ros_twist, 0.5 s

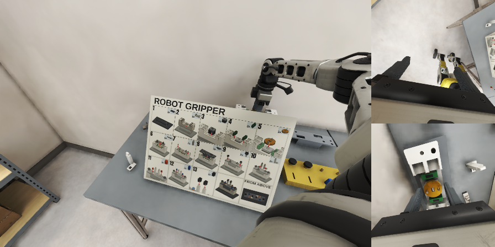R 416 -615 95, 0 0 -100, -67 74 0, 54. L 299 300 362, 0 0 -100, 0 -100 0, 110. Base. Head -31 41. Camera 112 -44 509, 64 -39 -66, -52 -85 0

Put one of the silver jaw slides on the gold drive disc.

right_twist: {linear: {x: 0.001, y: 0.001, z: 0.031}, angular: {x: 0.00, y: 0.00, z: 0.00}}
right_gripper: {position: 0.054}
left_twist: {linear: {x: 0.000, y: 0.000, z: 0.000}, angular: {x: 0.00, y: 0.00, z: 0.00}}
left_gripper: {position: 0.110}
cmd_vel: {linear: {x: 0.000, y: 0.000}, angular: {z: 0.000}}
head: {pan: 0.00, tilt: 0.00}
